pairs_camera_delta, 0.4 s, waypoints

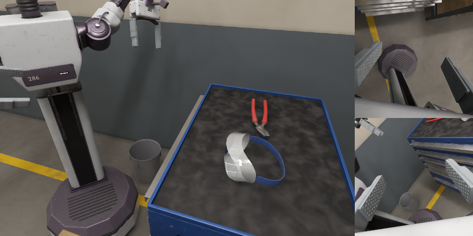R -375 -75 559, 77 -6 63, 48 70 -53, 104. L -111 -273 863, 4 98 20, -65 18 -74, 104. Camera 584, -1 -83 -56

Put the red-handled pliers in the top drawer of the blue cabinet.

R: position x=+25 y=+14 z=+20 rotation rx=+6.2 ry=+4.1 rz=+2.7 grip=-45 | L: position x=+30 y=+13 z=-1 rotation rx=-1.8 ry=+4.1 rz=+0.3
